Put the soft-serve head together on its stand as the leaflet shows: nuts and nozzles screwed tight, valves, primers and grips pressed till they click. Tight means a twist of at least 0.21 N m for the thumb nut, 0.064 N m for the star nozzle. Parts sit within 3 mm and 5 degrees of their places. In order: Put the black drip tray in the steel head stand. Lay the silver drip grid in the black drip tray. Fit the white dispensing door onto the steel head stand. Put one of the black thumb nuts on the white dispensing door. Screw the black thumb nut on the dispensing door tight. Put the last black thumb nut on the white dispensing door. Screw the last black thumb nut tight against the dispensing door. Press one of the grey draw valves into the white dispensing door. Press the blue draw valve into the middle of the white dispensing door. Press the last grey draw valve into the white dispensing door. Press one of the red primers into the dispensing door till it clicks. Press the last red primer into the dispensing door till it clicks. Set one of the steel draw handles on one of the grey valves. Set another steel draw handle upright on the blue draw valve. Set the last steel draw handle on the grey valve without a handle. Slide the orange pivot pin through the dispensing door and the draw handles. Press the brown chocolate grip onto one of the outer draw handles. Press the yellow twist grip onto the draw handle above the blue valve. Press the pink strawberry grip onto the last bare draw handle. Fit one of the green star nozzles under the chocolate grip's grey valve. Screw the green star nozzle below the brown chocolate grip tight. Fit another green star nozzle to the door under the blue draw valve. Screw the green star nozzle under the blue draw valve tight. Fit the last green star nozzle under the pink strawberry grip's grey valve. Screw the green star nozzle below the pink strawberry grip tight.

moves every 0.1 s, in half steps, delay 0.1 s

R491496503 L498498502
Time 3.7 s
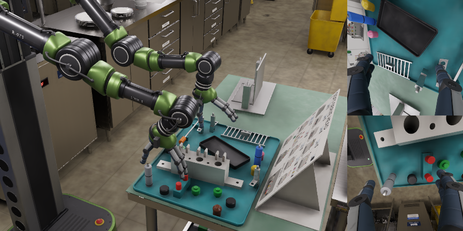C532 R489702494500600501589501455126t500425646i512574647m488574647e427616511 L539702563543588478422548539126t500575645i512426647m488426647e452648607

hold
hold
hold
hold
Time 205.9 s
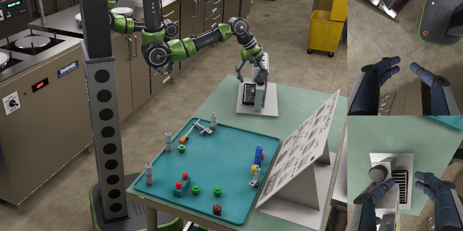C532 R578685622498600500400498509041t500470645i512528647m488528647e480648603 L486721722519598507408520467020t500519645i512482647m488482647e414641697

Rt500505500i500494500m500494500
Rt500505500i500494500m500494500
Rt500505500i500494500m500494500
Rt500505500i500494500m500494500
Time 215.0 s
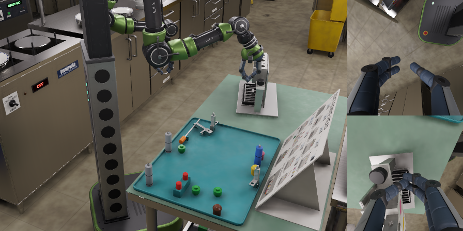C532 R579685622497600500402497521000t500500642i512504645m488504645e481648604 L486721722519598507408520467020t500519645i512482647m488482647e414641697

R496498499500522500500
R496498499498522500500
R496500497498522500500
R498500498498522500500
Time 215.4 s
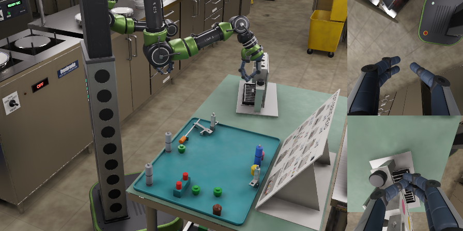C532 R578685622498600501406498533000t500500642i512504645m488504645e482648604 L486721722519598507408520467020t500519645i512482647m488482647e414641697

R498500500500522500500
R498498500500522500500
R498498500500522500500
R498498500498522500500
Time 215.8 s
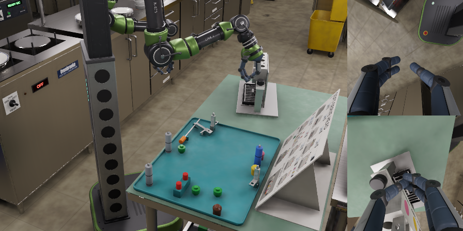C532 R578685622498600500411498545000t500500642i512504645m488504645e483648605 L486721722519598507408520467020t500519645i512482647m488482647e414641697

R498500500500522500500
R498500498500522500500
R498498498500522502500
R498498498498516502500
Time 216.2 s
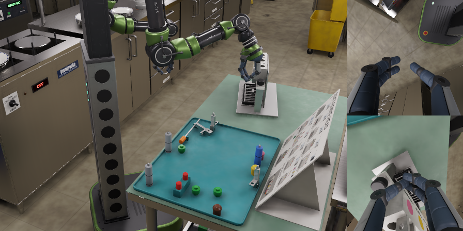C532 R578685622498600501418498557000t500500642i512504645m488504645e485647605 L486721722519598507408520467020t500519645i512482647m488482647e414641697

R498498500
R498498500500504500500
hold
hold
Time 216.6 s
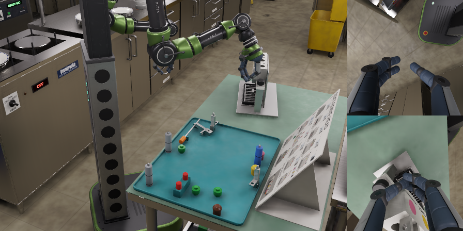C532 R578685622497600500422498562000t500500642i512504645m488504645e486647606 L487721722519598507408520467020t500519645i512482647m488482647e414641697

hold
Rt500508495i500494496m500493496
Rt500489501i500509500m500509500
Rt500476503i500521502m500523502
Ri500519502m500521502
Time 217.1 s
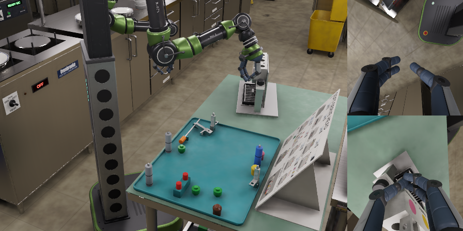C532 R578685622497600500422497563000t500496643i512507644m488507645e486647606 L486721722519598507408520467020t500519645i512482647m488482647e414641697

Rt500478502i500518501m500518501
Ri500510500m500509500
Rt500493500
Rt500494500
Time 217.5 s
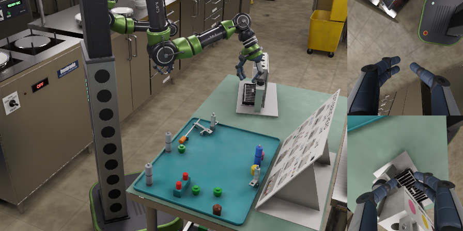C532 R578685622497600500422497563036t500474645i512527646m488528647e486647606 L486721723519598507408520467020t500519645i512482647m488482647e414641697

Rt500494501
Rt500494501
R502500498500488500500t500493501
R502500498500476500500
R502500498500466498500t500493501
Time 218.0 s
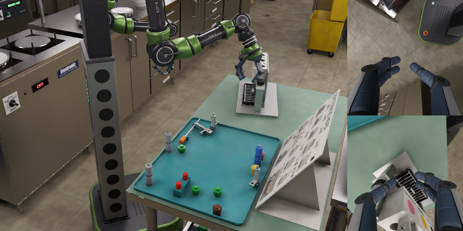C532 R578685622497600500420497560039t500473645i512529646m488529647e486647606 L486721723519598507408520467020t500519645i512482647m488482647e414641697

R504500501502460498500t500492501
R506502501502458498500
R506502501502458500500t500491501
R506502501500460500500
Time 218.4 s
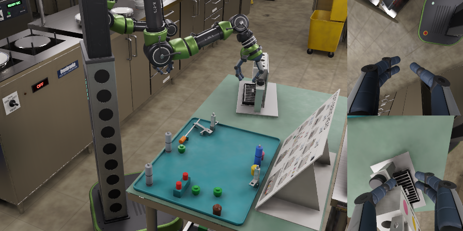C532 R578685622498600500409498541040t500472645i512529646m488529647e483648605 L486721722519598507408520467020t500519645i512482647m488482647e414641697

R504500499500460500500t500491501
R504500499502458500500
R503500496502460500500
R501500496502470500500t500496501
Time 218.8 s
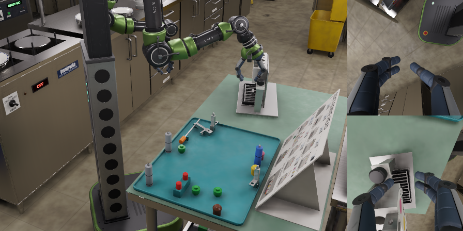C532 R578685623498600500402498518046t500466646i512529646m488529647e481648604 L486721723519598507408520467020t500519645i512482647m488482647e414641697

hold
Rt500503500
Rt500506499
Rt500506499
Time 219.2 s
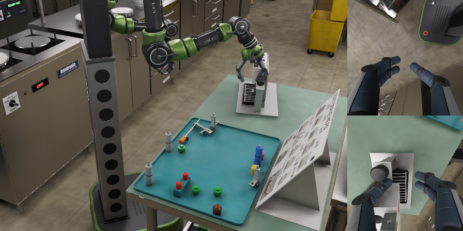C532 R579685622497600500400497508047t500465646i512529646m488529647e481648604 L487721722519598507408520467020t500519645i512482647m488482647e414641697

hold
Rt500505500i500496500m500495500
Rt500505500
Rt500505500i500496500m500495500
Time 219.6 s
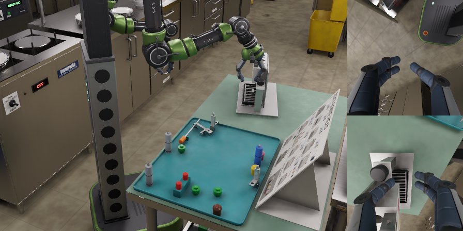C532 R579685622497600500400497508039t500471645i512527646m488527647e481648604 L486721722519598507408520467020t500519645i512482647m488482647e414641697

Rt500505500i500496500m500495500
Rt500505500i500496500m500495500
Rt500505500i500496500m500495500
Rt500505500i500496500m500495500
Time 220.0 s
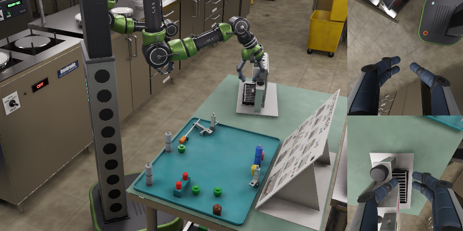C532 R579685622497600500400497508028t500477645i512522646m488521647e481648604 L486721722519598507408520467020t500519645i512482647m488482647e414641697

Rt500505500i500496500m500495500
Rt500505500i500496500m500495500
Rt500505500i500496500m500495500
Rt500505500i500496500m500495500
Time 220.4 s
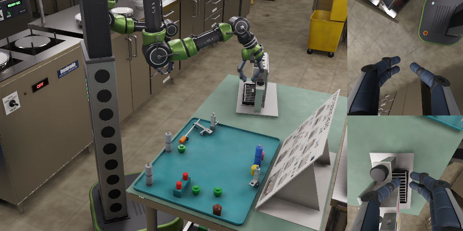C532 R579685622497600500400497508017t500483645i512518646m488515647e481648604 L486721722519598507408520467020t500519645i512482647m488482647e414641697

Rt500505500i500496500m500495500
Rt500505500i500496500m500495500
Rt500505500i500496500m500495500
Rt500505500i500496500m500495500
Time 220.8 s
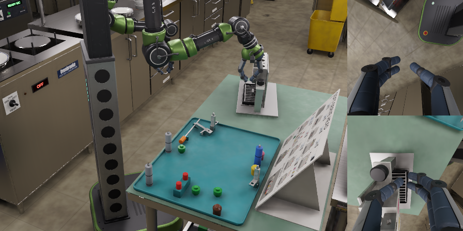C532 R579685622497600500400497508006t500489645i512514646m488510647e481648604 L486721722519598507408520467020t500519645i512482647m488482647e414641697

Rt500505500i500496500m500495500
Ri500496500
Ri500496500
R498498500500502498500i500496500
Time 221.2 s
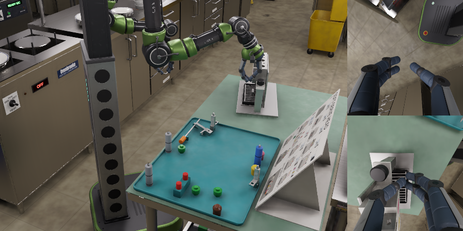C532 R579685622497600500400497508000t500494646i512509646m488505647e481648604 L486721722519598507408520467020t500519645i512482647m488482647e414641697

R498498500500508500500t500501500i500496500
R498498500500516500500t500505498i500498499m500496498
R498500500500520500500t500512495i500494497m500491496
R498500500498522500500t500516492i500490495m500487494
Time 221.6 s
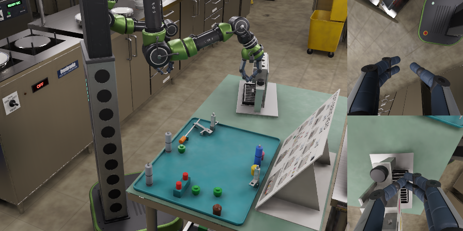C532 R579685622498600500401498514000t500495645i512506646m488504647e481648604 L486721722519598507408520467020t500519645i512482647m488482647e414641697

R498500500498522500500t500517490i500488494m500485493
R498498500500522500500t500512492i500491495m500488494
R496498499500522500500t500512493i500491496
R496498497500522500500t500515492i500489495m500486493
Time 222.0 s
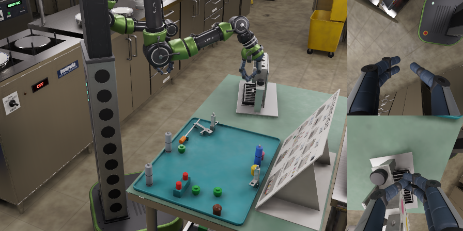C532 R579685622498600500404498527000t500499643i512504645m488503646e482648604 L486721722519598507408520467020t500519645i512482647m488482647e414641697

R496500499498522500500t500517490i500487494m500484492
R496500499498522500500m500485492
R498500500500522500500t500514492i500490495m500487493
R498498500500522500500t500513492
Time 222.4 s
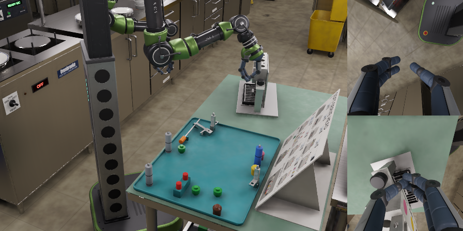C532 R578685622498600500408498539000t500499643i512503645m488502646e483648604 L486721722519598507408520467020t500519645i512482647m488482647e414641697

R498498500500522500500
R498498500498522500500
R498500500500522500500t500515491i500489495m500486493
R498500498500522500500i500488494
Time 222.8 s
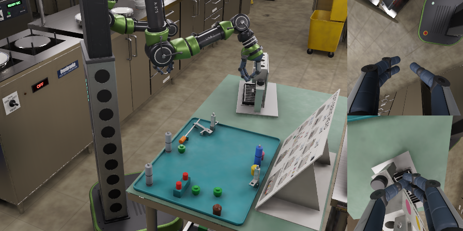C532 R578685622498600500414498551000t500499643i512503645m488502646e484648605 L486721722519598507408520467020t500519645i512482647m488482647e414641697

R498500500500522500500i500489494
R498498500498520500500
hold
R498498500500506500500
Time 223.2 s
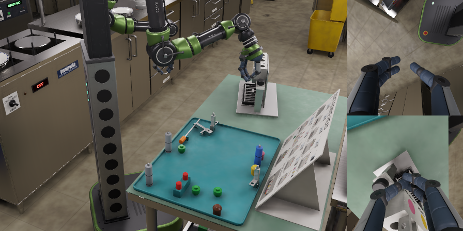C532 R578685622498600500421498561000t500499643i512503645m488502646e486647605 L486721722519598507408520467020t500519645i512482647m488482647e414641697

Ri500489494
Rm500486492
Rt500516490
Ri500488494
Ri500489494
Rt500506495i500497497m500495496
Rt500486501i500513501m500512500
Rt500476503i500523502m500518501
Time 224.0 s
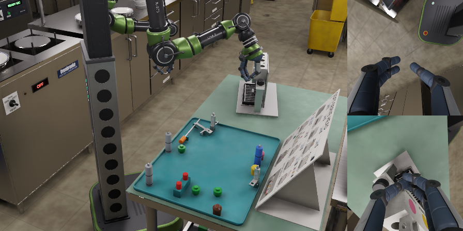C532 R578685622498600500422498562000t500499643i512504644m488502645e486647606 L486721722519598507408520467020t500519645i512482647m488482647e414641697

Rt500478503m500524502
Rt500481502i500516502m500519502
Rm500512500
Ri500504500
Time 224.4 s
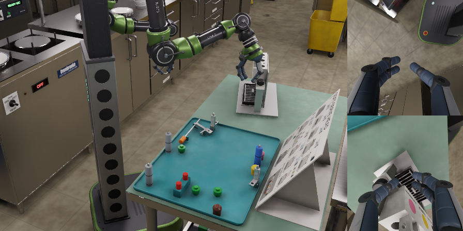C532 R578685622498600500422498562031t500476645i512525647m488524647e486647606 L486721722519598507408520467020t500519645i512482647m488482647e414641697

Rt500494501
Rt500494500
R500500498500498500500t500494500
R500500498500488500500t500493500
